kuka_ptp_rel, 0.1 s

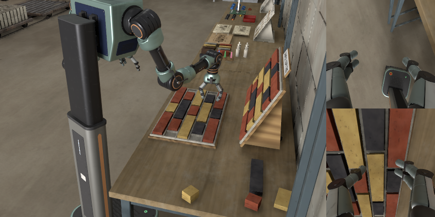R joints 22 0 79 0 -101 58, 537 -239 940, 1 0 -100, 53 -85 0, 66, tips 0 -42 145, 12 41 147, -12 40 146. L joints -17 9 132 -1 -92 102, 400 291 1010, 39 14 -91, 16 -98 -8, 102, tips 0 60 146, 12 -59 147, -12 -59 147. Torso joints 879. Base. Camera -828 -1283 1791, 61 63 -48, 72 -69 0

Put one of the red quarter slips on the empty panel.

R: PTP_REL {A1 -2.78, A2 2.59, A3 3.68, A4 2.68, A5 -1.03, A6 -0.49}
R: GRIP(65.9)
L: GRIP(102.0)
